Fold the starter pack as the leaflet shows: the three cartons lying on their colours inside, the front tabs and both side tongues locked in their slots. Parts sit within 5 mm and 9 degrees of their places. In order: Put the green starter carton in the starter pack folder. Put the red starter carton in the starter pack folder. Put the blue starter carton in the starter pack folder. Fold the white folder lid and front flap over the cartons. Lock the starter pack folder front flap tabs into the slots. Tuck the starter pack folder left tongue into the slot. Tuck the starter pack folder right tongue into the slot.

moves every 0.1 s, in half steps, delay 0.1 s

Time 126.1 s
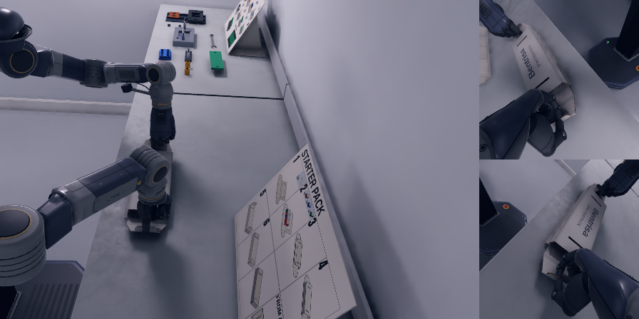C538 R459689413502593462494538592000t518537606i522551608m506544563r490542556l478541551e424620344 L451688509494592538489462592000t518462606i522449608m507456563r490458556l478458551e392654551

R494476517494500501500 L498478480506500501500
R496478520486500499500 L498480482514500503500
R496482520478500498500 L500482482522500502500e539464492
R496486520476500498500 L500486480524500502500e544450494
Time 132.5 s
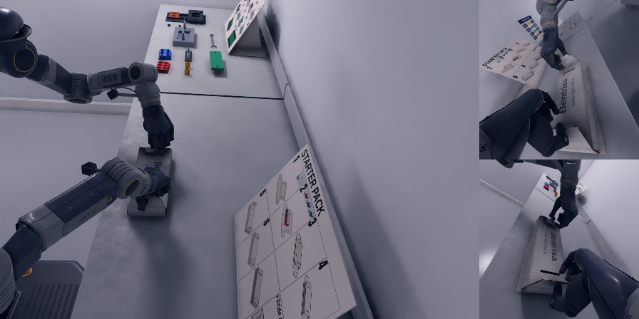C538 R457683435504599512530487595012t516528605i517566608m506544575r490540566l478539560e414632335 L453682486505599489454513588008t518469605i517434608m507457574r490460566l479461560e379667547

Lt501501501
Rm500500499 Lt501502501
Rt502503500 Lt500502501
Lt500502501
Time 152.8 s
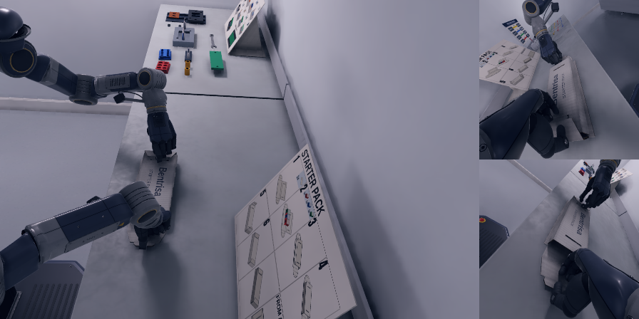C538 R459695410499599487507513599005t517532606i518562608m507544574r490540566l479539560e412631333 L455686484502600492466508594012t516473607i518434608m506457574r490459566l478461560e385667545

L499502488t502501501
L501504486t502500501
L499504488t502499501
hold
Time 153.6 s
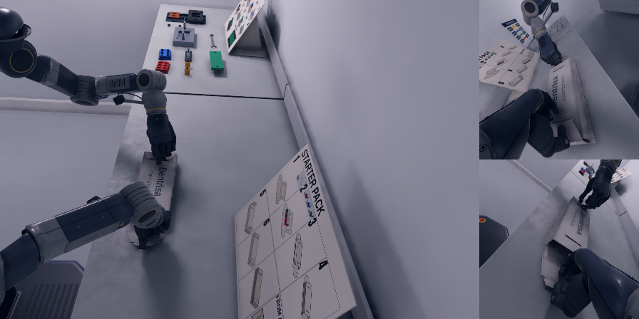C538 R459695410499599487507513599005t517532606i518562608m507544574r490540566l479539560e412631333 L455686482502600493467507594012t518472607i518434608m506457574r490459566l478461560e386667544

L500510498487500495500t500499499
L500510500483500494500
L500512500483500494500
Ri499505504 L500512500488500497500
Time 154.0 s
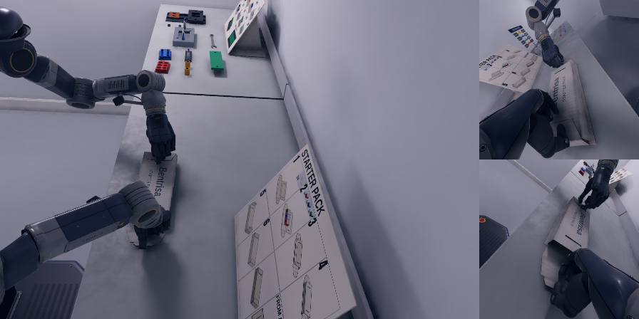C538 R459695410499599487507513599005t517532606i518562608m507544574r490540566l479539560e412631333 L455687482505599485467516593011t518471605i518434608m506457574r490459566l478461560e382670543

L502510498t500501502
L502500500
Ri499505503 L500486502t500501502
L501480514486504495500
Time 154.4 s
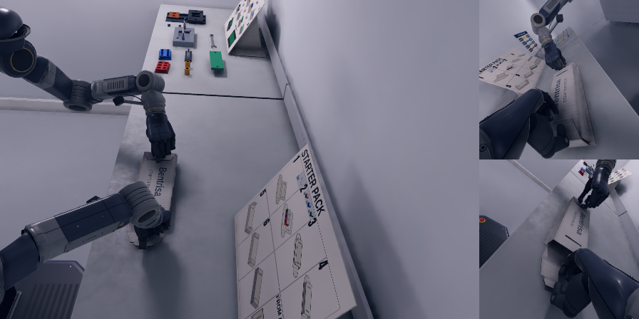C538 R459695410499599487507513599005t517532606i518562608m507544574r490540566l479539560e412631333 L455686482506598481467520592010t518471606i518434608m506457574r490459566l478461560e381671542

L501484528473510492500
Ri498506504 L503494536469512491500
L507504533467512491500t500500499
L508512525467512491500e493510491
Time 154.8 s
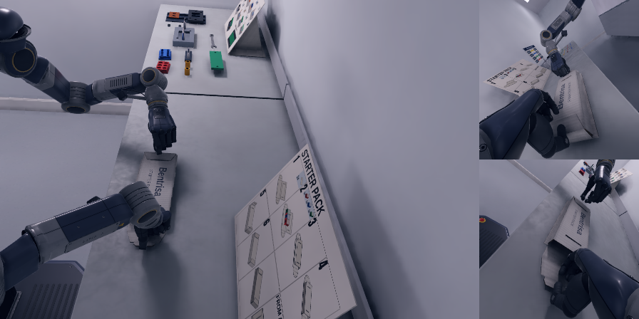C538 R459695410499599487507513599006t517532606i518562607m507544574r490540566l479539560e412631333 L455683487509593465474536589011t518472607i518434608m506457574r490459566l478461560e378673541

L508518517471510491500
Ri498505505 L505514510481506494500
L500506502
hold
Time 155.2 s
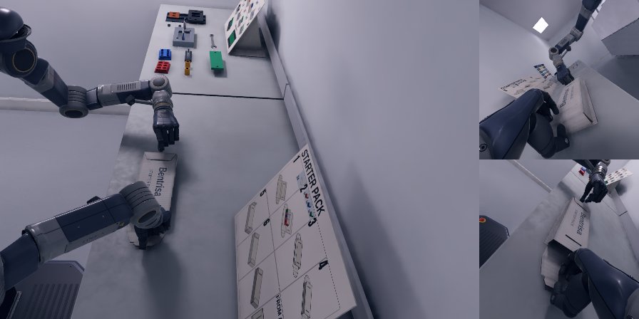C538 R459695410499599487507513599006t517532606i518562607m507544574r490540566l479539560e412631333 L457686491511583445483556581011t518472606i518434608m506457574r490459566l478461560e377676538

hold
L500510496
L499518494
R494510499500506500500 L499518492
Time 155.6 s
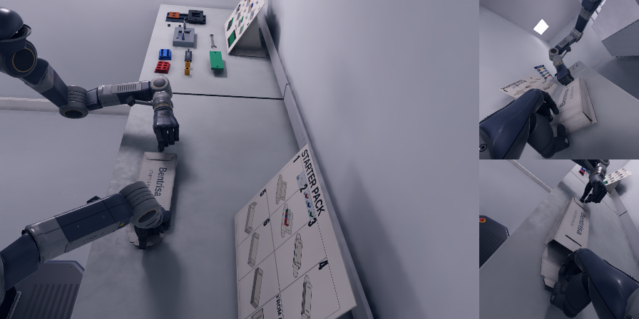C538 R459695410499599487507513599005t517532606i518562608m507544574r490540566l479539560e412631333 L457687491511583445483556581011t518472606i518434608m506457574r490459566l478461560e377676538

R492504501506514499500e485504489 L499512492
R492498503516510499500e474514484 L497506494
R492492503526504498500
R496486502530500495500 L498504498
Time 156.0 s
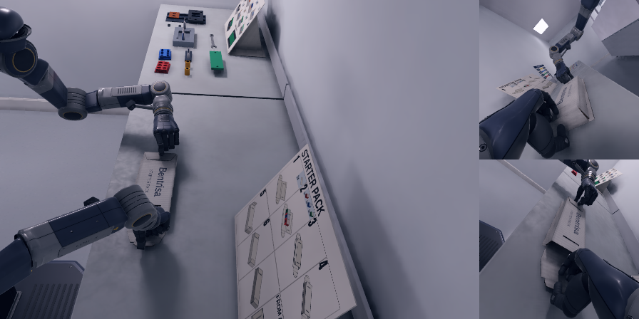C538 R458694410499600493513507599006t517532606i517564610m507544574r490540566l479539560e409632331 L457689489511583445483556581011t518472606i518435606m506457574r490459566l478461560e376677537

R498482502532500495500i500501499 Li500500502
R500480500532500495500i501496497
R500478496532500495500i501495496 Li499500502
R499476490530500495500e462536498 Li499500502
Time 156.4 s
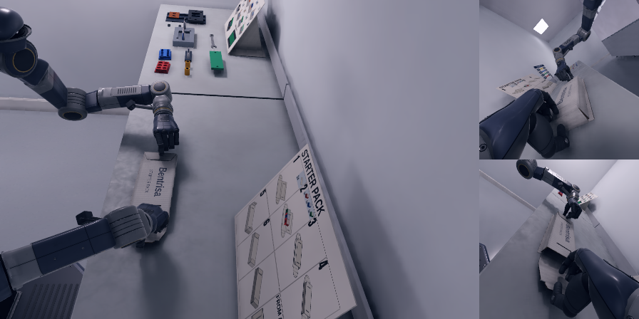C538 R458691412502599517513483598008t517532606i517566611m507544574r490540566l479539560e399643328 L457689489511583445483556581011t518472606i518434607m506457574r490459566l478461560e376677537

R500478482526500496500
R500482474522500498500 Li499500502
R497490472518500498500
R498496482510500499500 Li499499502
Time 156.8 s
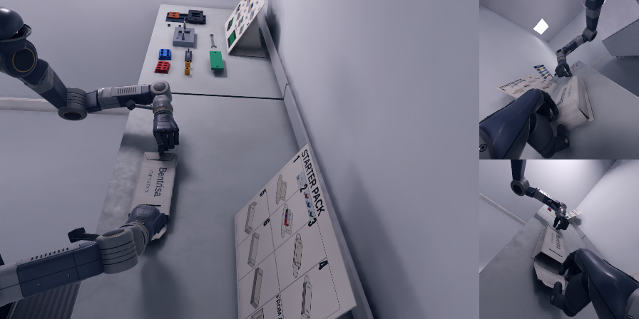C538 R459686409505593537512463592006t517532606i518563608m507544574r490540566l479539560e390650328 L457689489511583445483556581011t518472606i517435607m506457574r490459566l478461560e376677537

R500498496504500500500
R500498500
hold
R498502500t500496501i500503500 Li499499502
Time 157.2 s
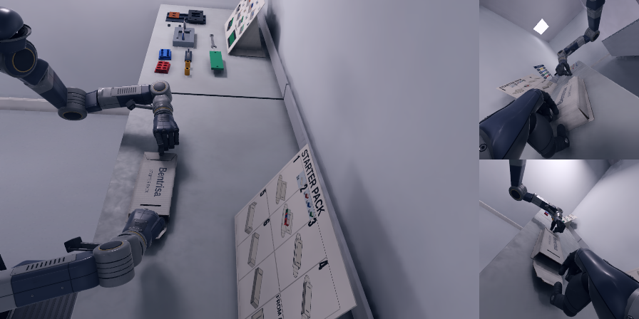C538 R459685407506591541512458590006t517532606i518563608m507544574r490540566l479539560e388653328 L457689490511582445483557581011t518472606i517434607m506457574r490459566l478461560e376677537

R498512502498508500500 Li499499503
R498522504496516500500
R496526504494518501500t500499500
R496526502496518502500e482502496
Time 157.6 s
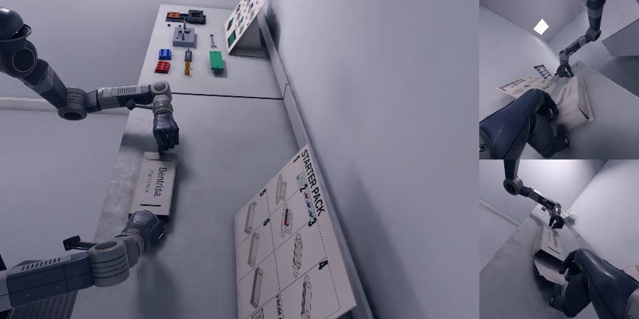C538 R459689407509592539519460590011t517529607i518565608m507544574r490540566l479539560e386654328 L457689490511582445483557581011t518472606i517435608m506457574r490459566l478461560e376677537

R496522502498514500500
R494516505498510500500
R497510510500508500500
R499502514500510500500
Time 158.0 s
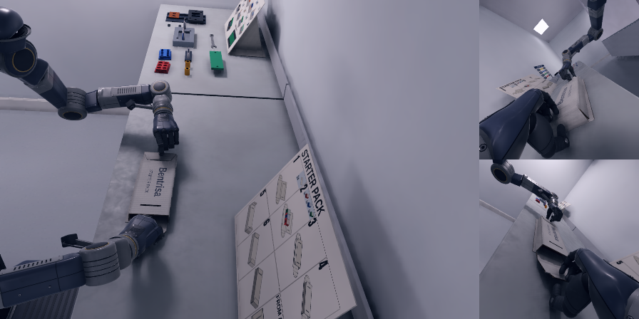C538 R458693408512593536529462588011t517529607i518565608m507544574r490540566l479539560e382655328 L457689490511582444483557581011t518472606i517435608m506457574r490459566l478461560e376677537

R499498514498512500500
R499500512494512503500
R501504508484516505500
R502506504477518510500 Li500499501
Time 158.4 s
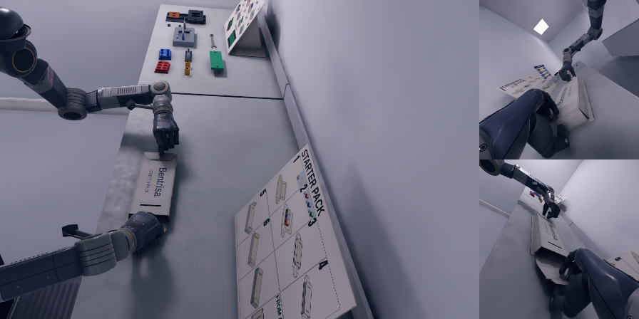C538 R458694411513594532537466586011t517529607i518565608m507544574r490540566l479539560e382654327 L457689490511582444483557581011t518472606i517435608m506457574r490459566l478461560e376677537

R502508500473518515500
R502510500471518517500
R502508500469520517500e569430506
R504506500472520519500e568438514 Li499499502
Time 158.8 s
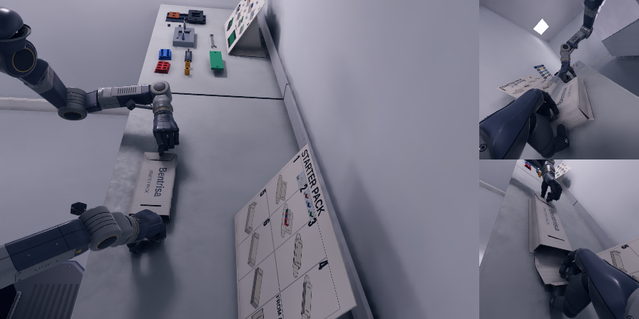C538 R459696411505599510552489585012t517528607i518565607m507544574r490540566l479539560e393640324 L457689489511582445483557581011t518472606i518434608m506456574r490459566l478461560e376677537

R504504498477524516500t500501499i499501501
R506502495481526514500t501501498
R504504496489518509500
Ri499503502
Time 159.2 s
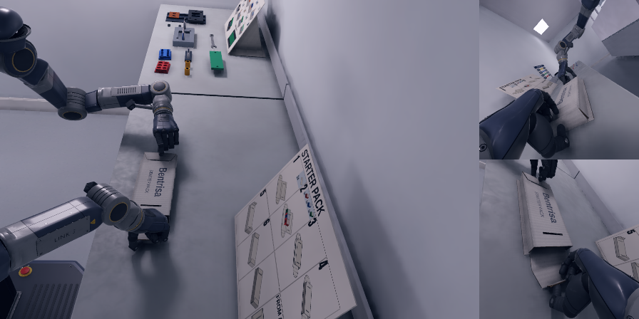C538 R459695410495600494565508575011t517528607i518564606m507544574r490540566l479539560e405629328 L457689490511582445483557581011t518472606i517434608m506456574r490459566l478461560e376677537

hold
Ri498504503
R498504498496500502500 Li500500501
R498502500491502509500t501501499i498504504
R498502504487502513500i498504504
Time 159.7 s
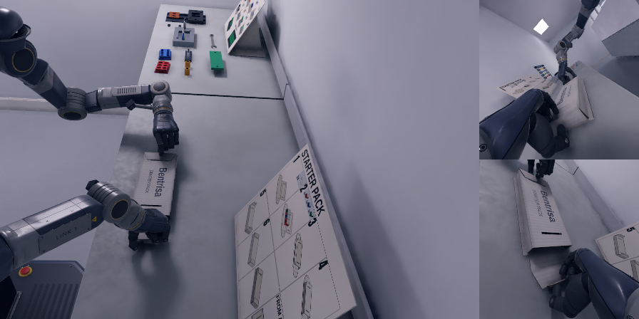C538 R459695410494600493566509574011t517528606i518564606m507544574r490540566l479539560e406628328 L457689490511582445483557581011t518472606i517434608m506456574r490459566l478461560e376677537

R499502510487502513500i498505504
R497502514489500513500
R496504518497500506500
R494508521504500498500i498507503 Li499500502
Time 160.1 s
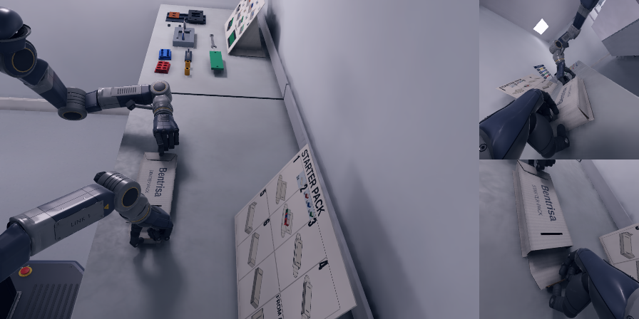C538 R459694410486598484566521572011t517528606i518563607m507544574r490540566l479539560e413625333 L457689489511583445483556581011t518472606i518434607m506456574r490459566l478461560e376677537

R494510517513500489500t501502499
R493512511521500484500i498507503e464528477
R494510505524500480500i498507503
R495510507524498480500t500500501
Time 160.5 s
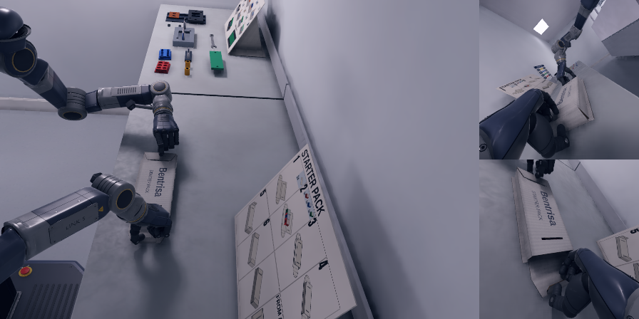C538 R459695413494600492567510573009t518530605i518564608m507544574r490540566l479539560e409628330 L457689489511582445483557581011t518472606i517434608m506457574r490459566l478461560e376677537

R495506507517498488500t500499501i498508503
R496506502t500498501
R498506502500500500500t500498502i498504502
hold
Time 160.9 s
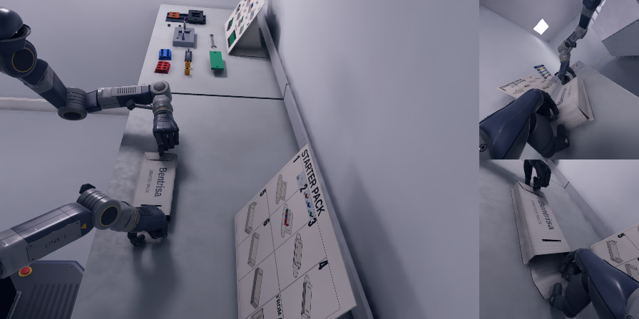C538 R460695414504600505567494574011t518530605i517568609m507544574r490540566l479539560e401633327 L457689489511582445483557581011t518472606i517434608m506457574r490459566l478461560e376677537

Ri499502501
R498506500502498500500t500493503i498507500
R502498500508494495500t500490502i498508500
R506490497513490491500t499490501i498507499
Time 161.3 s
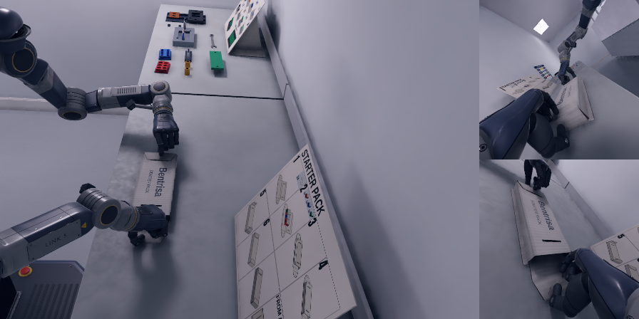C538 R460695414505600505567493574013t517529606i517570609m507544574r490540566l479539560e401633326 L457689489511582445483557581011t518472606i517434608m506457574r490459566l478461560e376677537

R503486490517488486500t499492501i500499499
R498486482517490488500t499495500i500496499
R498490480513492491500t500499500i501495499
R500498482507492493500t500503499e473510492 Li500500501
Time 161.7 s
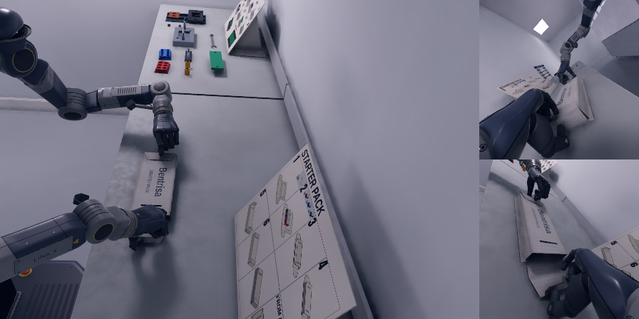C538 R461693413512598516560480578026t517518607i516574608m506544574r490540566l479539560e394635323 L457689489511582445483557581011t518472606i517434608m506457574r490459566l478461560e376677537

R501506490t500504499e488508497
R500510496502498500500t500504500e496508500
R498506500502500500500t500502500e498504500
hold
